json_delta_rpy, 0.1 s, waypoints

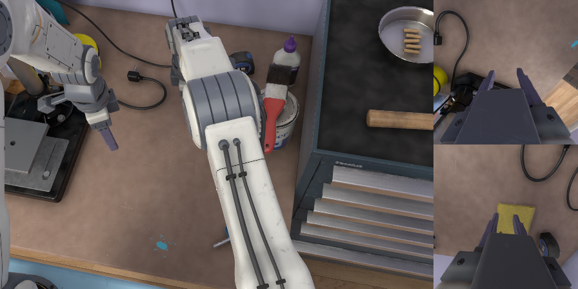R 805 65 67, 0 0 -100, 99 13 0, 32. L 670 218 121, 0 0 -100, -86 -50 0, 50. Camera 294 -100 924, 44 10 -89, 19 -98 -1

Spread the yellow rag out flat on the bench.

{"right": {"position": {"x": 1.1, "y": -0.1, "z": -12.7}, "rotation": {"roll": 0.1, "pitch": -0.3, "yaw": 0.2}}, "left": {"position": {"x": -0.3, "y": -0.3, "z": 0.3}, "rotation": {"roll": 0.1, "pitch": 0.2, "yaw": 0.0}}}
